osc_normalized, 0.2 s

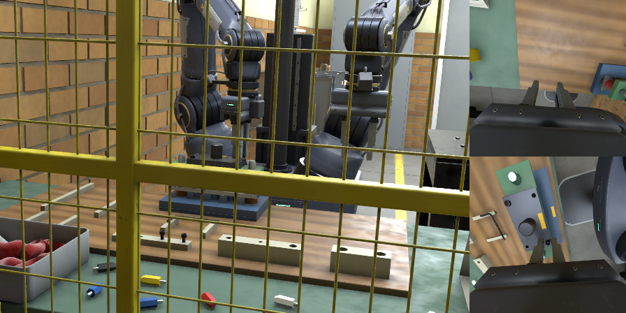R 367 -7 135, 0 0 -100, -98 17 0, 15. L 414 239 165, 0 0 -100, 0 -100 0, 37. Base. Camera 1566 296 376, -95 -25 -20, -26 96 4

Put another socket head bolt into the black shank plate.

[0.001, 0.000, 0.071, 0.000, -0.006, 0.007, 0.73, 0.000, 0.000, 0.000, 0.000, 0.000, 0.000, 0.34, 0.000, 0.000, 0.000]
